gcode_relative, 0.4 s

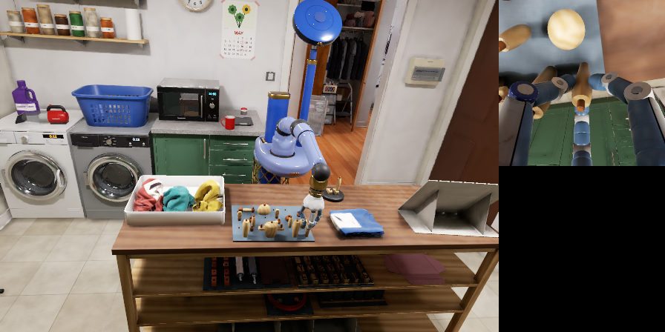R 716 -42 70, 7 -7 -99, 73 68 0, 18, tips 0 -16 146, 15 9 146, -15 9 146. Base. Camera 1718 -512 860, -88 17 -44, 15 99 7

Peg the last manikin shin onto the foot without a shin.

G91 G1 X0.2 Y-0.7 Z7.8 A0.0 B0.0 C0.0 S2.9
